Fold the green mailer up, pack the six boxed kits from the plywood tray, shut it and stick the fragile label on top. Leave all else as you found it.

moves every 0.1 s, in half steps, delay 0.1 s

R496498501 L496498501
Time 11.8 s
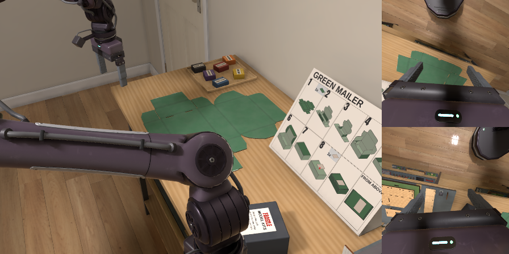C536 R503657338500600500435500576110e429565336 L430648518500600500435500576110e356572526

R496494501 L496494499
R496484501e507488503 L496484499e505486497
R496468499e507472503 L496470499e505472497
R496456499e505462503 L496458501e505462497
R494448501e505458505 L496450501e507458494
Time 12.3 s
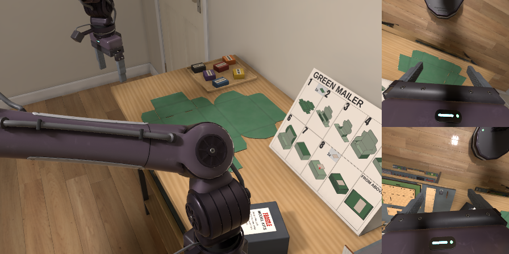C536 R503650338500600500435500576110e428559336 L430642518500600500435500576110e356566526

R496448501e505458505 L496450499e507456494
R496454501e507460505 L496454499e507458494
R496458501e507462503 L498458500e507462496
R496458501e507462503 L498458500e505460497
R496456499e507460503 L496458499e505460497
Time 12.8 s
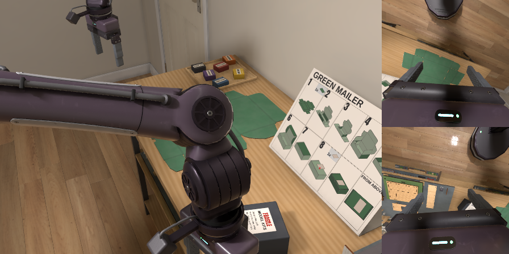C536 R503638338500600500435500576110e428547337 L430629518500600500435500576110e356554525

R496454499e507460505 L494458499e505460497
R496456501e507462505 L494460501e505460497
R496460501e507464503 L496460501e507462496
R496468501e508466500 L498468500e508466498
R496482499e508478500 L498482498e508476498
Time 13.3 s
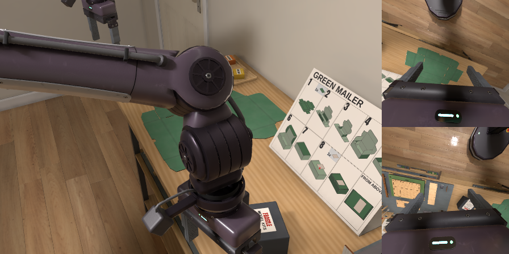C536 R503627338500600500435500576110e429536336 L430618518500600500435500576110e356543526

L496494499
R496498501
hold
hold
hold
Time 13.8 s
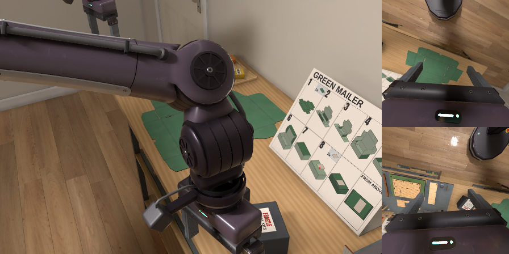C536 R503626338500600500435500576110e429535336 L430618518500600500435500576110e357541526

B501501499
B505503497
B512506493
B519510489
B525513486
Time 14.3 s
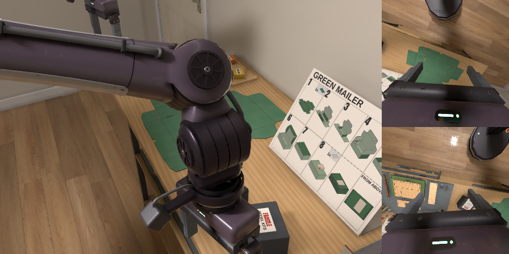C536 R503626338500600500436500577110e429535338 L433617519500600500436500577110e359541528

B530516483
B535519480
B539521477
B543522475
B546523474
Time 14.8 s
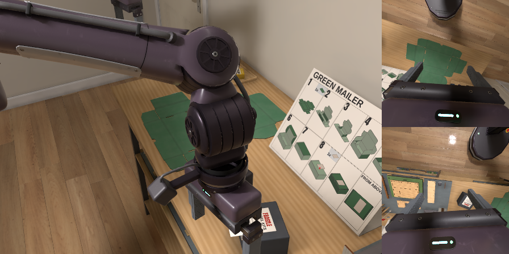C536 R505626347500600500442500581110e431535350 L449618533500600500442500582110e374541545

B547524473
B548525472
B548525472
B547525473
R494496499 B545524474
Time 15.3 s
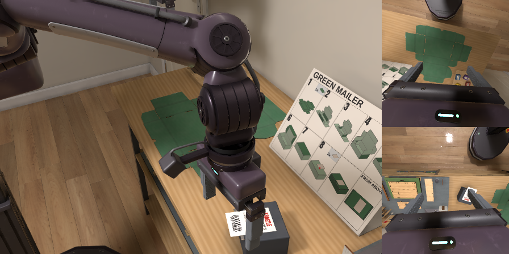C536 R509626358500600500452500588110e436535372 L475618549500600500452500588110e405541572

B543522475
B539520477
B534518480
B529516483
B524513486
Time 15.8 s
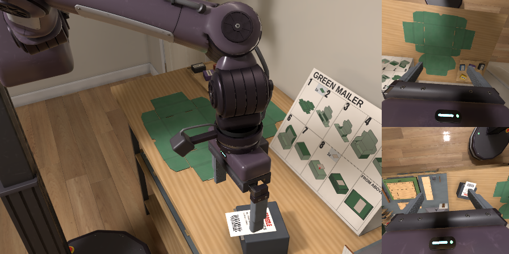C536 R513626365500600500460500591110e441535385 L495618559500600500460500592110e427541587

B518510490
B512506494
B505503497
hold
hold
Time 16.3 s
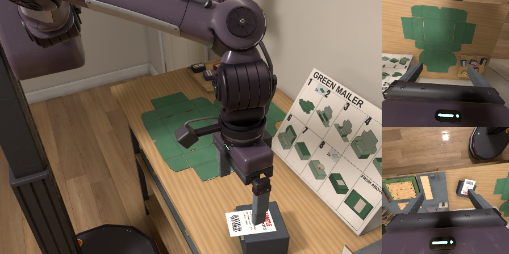C536 R514626367500600500462500592110e442535389 L501618561500600500462500593110e433541592

hold
hold
hold
hold
hold
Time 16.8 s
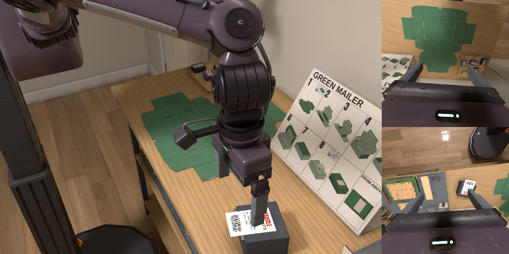C536 R513626367500600500462500592110e442535389 L500618561500600500462500592110e433541591

hold
hold
hold
L497500503500502500500
L497506505500506500500
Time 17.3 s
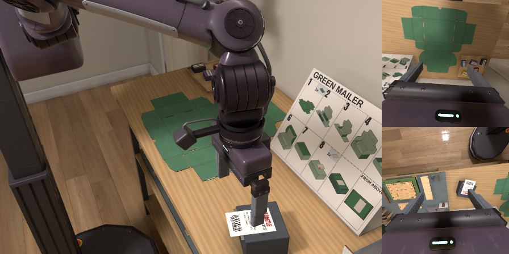C536 R513626367500600500462500592110e442535389 L500618561500600500463500593110e433541591

L497514505498512500500
L495522507498520498500e508524508
L496528509498526498500e505532515
L495536513496532499500e507534515
L493542516496538499500e506540517
